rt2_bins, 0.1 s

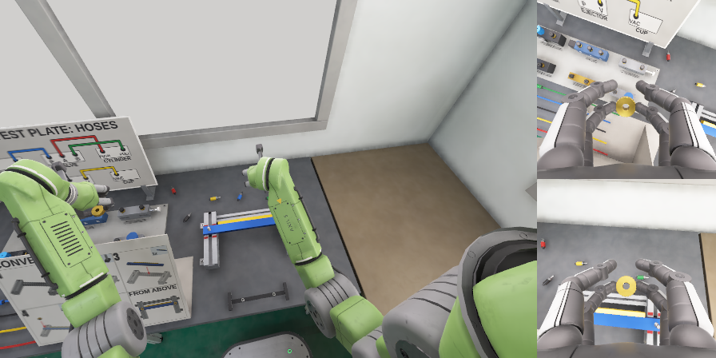R 614 -85 202, 64 4 -76, 6 -100 0, 25, tips 18 -20 147, 18 20 146, -18 20 146, -18 -22 147. L 554 388 261, 44 13 -89, 28 -96 0, 24, tips 18 20 147, 18 -20 146, -18 -22 147, -18 20 146. Base. Camera 108 -12 819, 61 -13 -78, -20 -98 0

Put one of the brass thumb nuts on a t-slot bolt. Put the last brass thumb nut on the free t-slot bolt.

0 128 128 128 128 128 128 204 128 128 128 128 128 128 128 128 128 128 128 128 128 128 128 128 128 128 206 128 128 128 128 128 128 128 128 128 128 128 128 127 126 128
